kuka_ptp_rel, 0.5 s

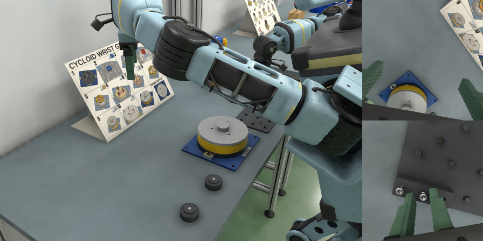R joints 109 68 -105 121 -99 76 24, 398 -325 42, 0 0 -100, -50 87 0, 21. L joints 132 19 -101 54 -72 99 71, 618 188 302, 0 0 -100, 60 -80 0, 110. Torso joints 454. Base. Camera 12 855 688, 46 -70 -54, -84 -54 0

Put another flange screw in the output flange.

R: PTP_REL {A1 -0.27, A2 -0.12, A3 -0.09, A4 -0.25, A5 -0.19, A6 -0.25, A7 -0.07}
R: GRIP(0.0)
L: PTP_REL {A1 -0.01, A2 -0.03, A3 0.00, A4 -0.05, A5 0.00, A6 0.01, A7 -0.02}
